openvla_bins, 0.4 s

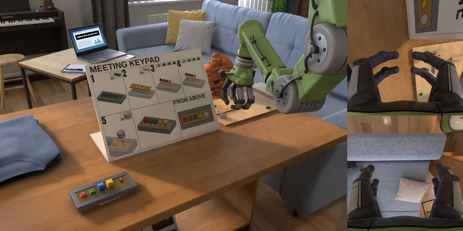R 935 -339 1480, -1 89 45, -85 23 -48, 126, tips 18 -74 147, 18 74 147, -18 74 147, -18 -74 147. L 211 -30 1118, -13 90 42, -37 -44 82, 24, tips 18 20 131, 18 -20 131, -18 -20 131, -18 20 131. Base. Camera 574, 1 -89 -46

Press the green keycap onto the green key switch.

128 128 128 128 128 128 255 128 128 128 128 128 128 128 128 128 128 128 128 175 106 173 126 168 157 49 128 128 128 128 128 128 128 128 128 128 128 128 128 128 128
